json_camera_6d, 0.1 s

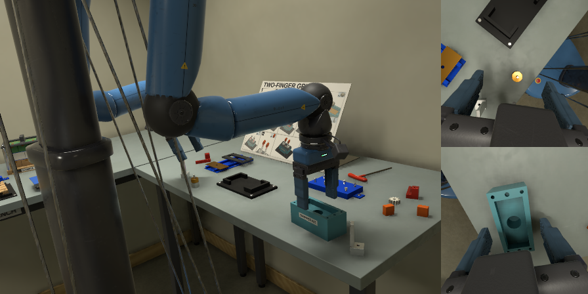R 221 115 855, 10 96 27, 86 -22 46, 77. L -95 16 1187, 45 89 6, -44 28 -85, 94. Base. Camera 1238, -10 -96 -27
{"right": {"position": [0.221, 0.115, 0.855], "rotation": [-0.499, -0.186, 0.846, 0.861, -0.218, 0.460], "gripper": 0.077}, "left": {"position": [-0.095, 0.016, 1.187], "rotation": [0.777, -0.360, -0.517, -0.436, 0.284, -0.854], "gripper": 0.094}, "base": [0.000, 0.000, 0.000]}

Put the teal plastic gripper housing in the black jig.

{"right": {"position": [0.223, 0.133, 0.860], "rotation": [-0.502, -0.185, 0.845, 0.859, -0.220, 0.462], "gripper": 0.074}, "left": {"position": [-0.095, 0.016, 1.187], "rotation": [0.777, -0.360, -0.517, -0.436, 0.284, -0.854], "gripper": 0.094}, "base": [0.000, 0.000, 0.001]}
